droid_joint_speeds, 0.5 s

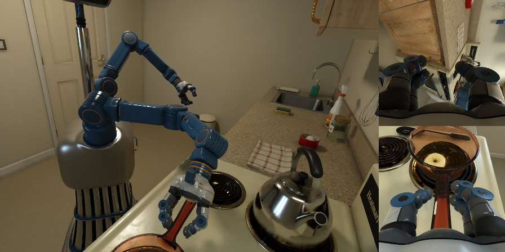R joints 15 85 -118 75 54 57 139, 258 -740 77, -53 -62 -57, -76 65 0, 28, tips 0 -26 116, 15 24 118, -15 25 118. L joints 34 25 33 116 57 24 63, 523 90 124, 48 -72 -50, 28 -42 86, 45, tips 0 34 116, 15 -34 117, -15 -34 117. Torso joints 142. Camera 157 -1069 471, 28 87 -40, 96 -27 8

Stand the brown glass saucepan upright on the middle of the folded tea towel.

[0.00, 0.00, 0.00, 0.00, 0.00, 0.00, 0.00, 0.90, 0.000, 0.009, -0.002, 0.000, -0.003, -0.001, 0.000, -0.016, -0.001, 0.00, 0.00, 0.00, 0.00, 0.00, 0.00, 0.00, 0.61, 0.000, 0.000, 0.000, 0.000, 0.000, 0.000, 0.000, 0.000, 0.000, 0.000]
